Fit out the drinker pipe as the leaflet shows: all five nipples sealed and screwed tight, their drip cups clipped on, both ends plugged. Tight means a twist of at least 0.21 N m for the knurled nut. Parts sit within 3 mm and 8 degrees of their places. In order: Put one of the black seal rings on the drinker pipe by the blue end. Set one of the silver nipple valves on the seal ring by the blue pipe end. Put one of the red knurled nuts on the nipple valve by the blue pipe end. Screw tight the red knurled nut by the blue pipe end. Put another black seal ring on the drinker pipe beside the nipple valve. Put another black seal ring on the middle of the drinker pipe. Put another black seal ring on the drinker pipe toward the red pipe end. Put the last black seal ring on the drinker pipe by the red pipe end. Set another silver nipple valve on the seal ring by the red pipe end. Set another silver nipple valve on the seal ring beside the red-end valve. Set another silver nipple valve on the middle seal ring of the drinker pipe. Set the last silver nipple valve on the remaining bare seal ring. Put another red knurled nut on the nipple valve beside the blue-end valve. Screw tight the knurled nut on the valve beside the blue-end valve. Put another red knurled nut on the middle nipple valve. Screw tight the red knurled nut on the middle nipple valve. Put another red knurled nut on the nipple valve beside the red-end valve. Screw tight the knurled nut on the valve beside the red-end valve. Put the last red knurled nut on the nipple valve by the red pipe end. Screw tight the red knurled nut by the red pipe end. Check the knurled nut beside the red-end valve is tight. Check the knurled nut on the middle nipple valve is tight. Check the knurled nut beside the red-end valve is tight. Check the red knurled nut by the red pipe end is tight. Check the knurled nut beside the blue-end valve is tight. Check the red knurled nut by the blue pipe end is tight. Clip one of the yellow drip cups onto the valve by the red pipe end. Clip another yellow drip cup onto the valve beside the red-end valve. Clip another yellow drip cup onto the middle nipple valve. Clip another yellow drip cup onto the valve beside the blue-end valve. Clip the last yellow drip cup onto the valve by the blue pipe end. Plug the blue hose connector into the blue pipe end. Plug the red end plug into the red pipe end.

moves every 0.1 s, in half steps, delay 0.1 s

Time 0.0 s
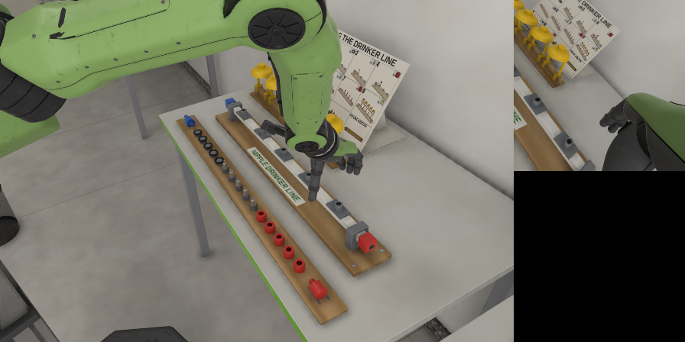C539 R534639407500600500566500575096t515488623i521606624m504606625r487607622e509529350

hold
B500500503
B500500510
B500500520
R499500503 B500500531
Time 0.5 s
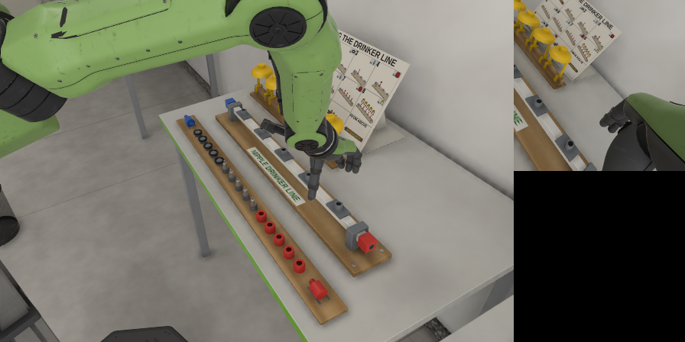C539 R533639409500600500564500577096t515488623i521606624m504606625r487607622e509529351

R499500504 B500500541
B500500550
B500500558
R499498503 B500500565
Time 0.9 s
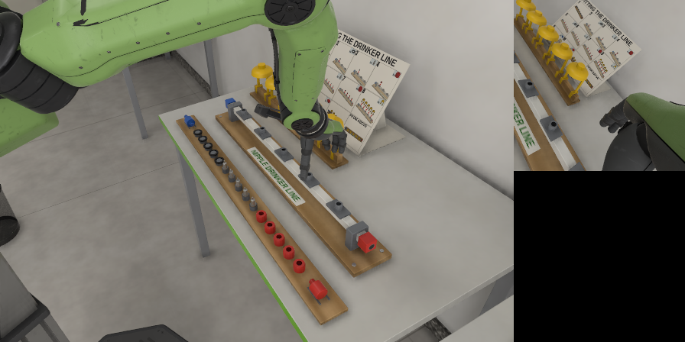C539 R528639427500600500555500584096t515488623i521606624m504606625r487607622e511529365

B500500571
B500500577
B500500582
B500500584
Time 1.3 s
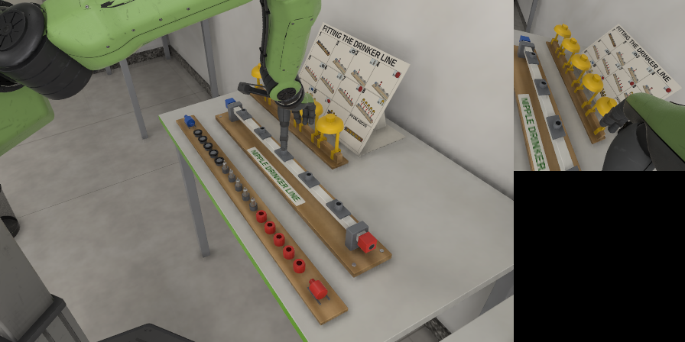C539 R515639456500600500536500593096t515488623i521606624m504606625r487607622e511529391

B500500586
B500500586
B500500585
B500500582
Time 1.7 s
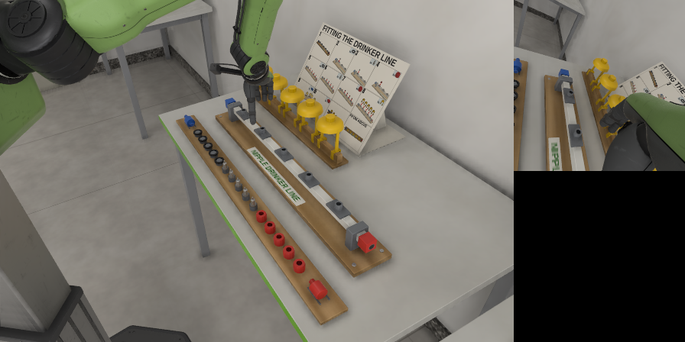C539 R492639485500600500512500599096t515488623i521606624m504606625r487607622e505529421

B500500579
B500500574
B500500568
B500500561
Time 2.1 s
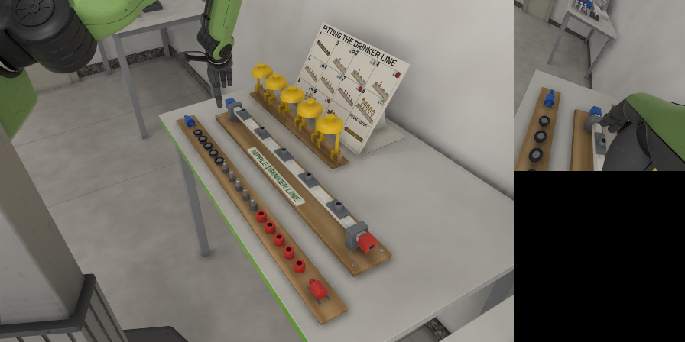C539 R466639507500600500490500600096t515488623i521606624m504606625r487607622e492529447

B500500554
B500500544
R501500497 B500500534
B500500525
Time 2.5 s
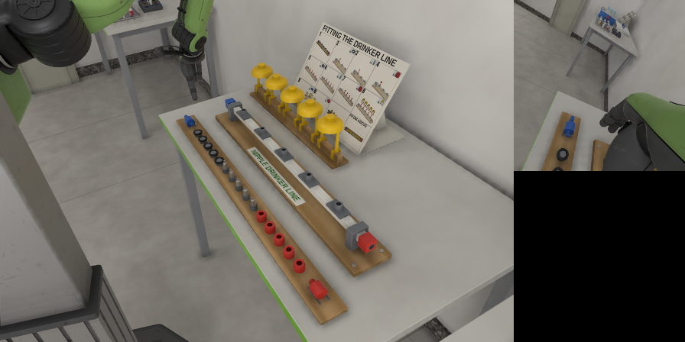C539 R447639517500600500476500597096t515488623i521606624m504606625r487607622e480529463

B500500515
R504500499 B502500505
B510500500
B523500498
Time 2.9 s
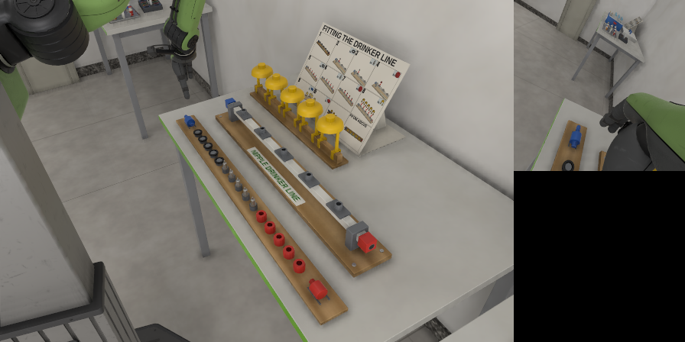C539 R442639519500600500472500596096t515488623i521606624m504606625r487607622e476529468

B537500499
B548500499
B558500499
B564500499
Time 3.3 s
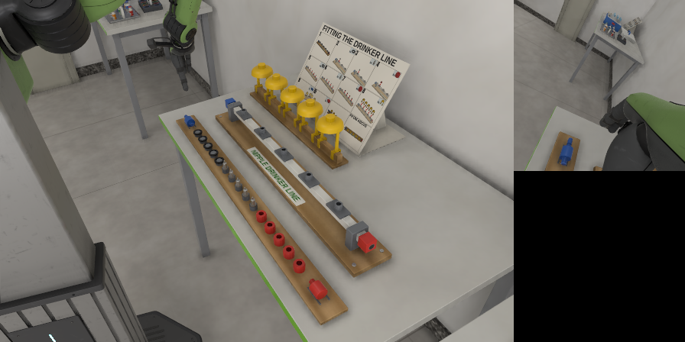C539 R438639534500600500473500596096t515488623i521606624m504606625r487607622e473529480

B566500499
B565500499
B561500499
B553500499
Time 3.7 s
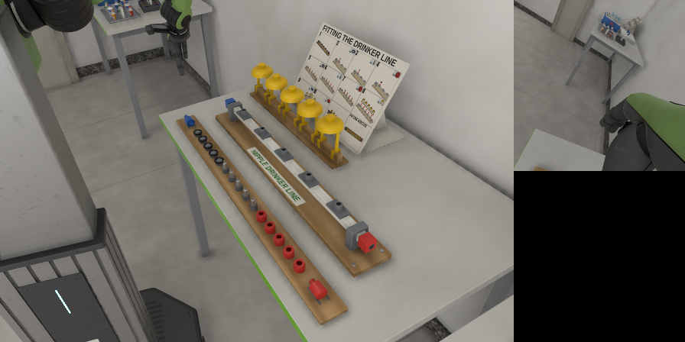C539 R431640560500600500473500596096t515488623i521606624m504606625r487607622e466529505

B543500499
B531500499
B518500500
R500496494 B506500498
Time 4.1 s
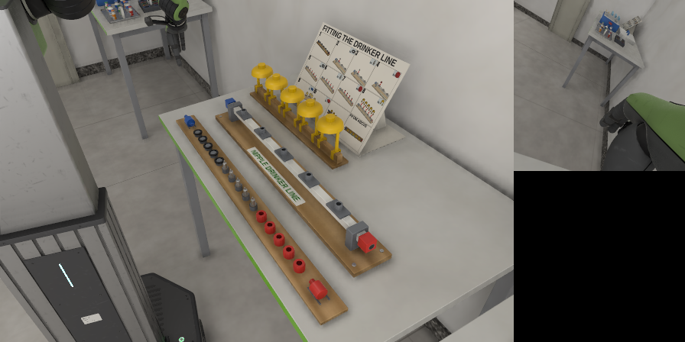C539 R427640576500600499473501596096t515488623i521606624m504606625r487607622e461529523

B500500492
B499500482
B499500471
R503502501 B500500460
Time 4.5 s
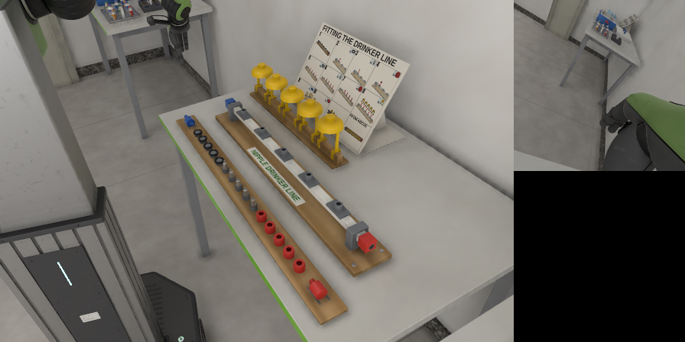C539 R431639574500600500476500597096t515488623i521606624m504606625r487607622e462529523

B500500451
B500500443
R501498497 B500500437
B500500430
